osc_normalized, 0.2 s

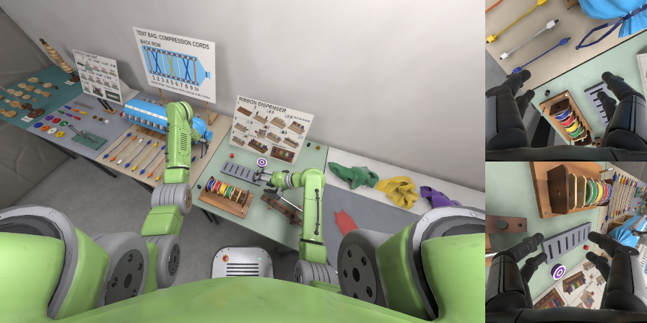R 436 -92 117, 28 63 -72, 30 66 69, 67, tips 18 -42 147, 18 42 147, -18 42 146, -18 -42 147. L 585 244 169, 7 5 -100, 60 -80 0, 110, tips 18 63 147, 18 -63 147, -18 -62 147, -18 63 147. Base. Head 0 57. Camera 103 0 821, 54 0 -84, 0 -100 0

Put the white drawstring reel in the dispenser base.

[0.017, -0.071, 0.003, 0.101, 0.086, -0.170, -0.08, 0.000, 0.000, 0.000, 0.000, 0.000, 0.000, 0.000, 0.000, 0.000, 0.000, 0.000, 0.000, 0.000, 0.000, 0.000, 0.000, 0.000, 0.000, -0.75, 0.000, 0.000, 0.000, 0.000, 0.000, 0.000, 0.000, 0.000, 0.000, 0.000, 0.000, 0.000, 0.000, 0.000, 0.000, 0.000, 0.000]
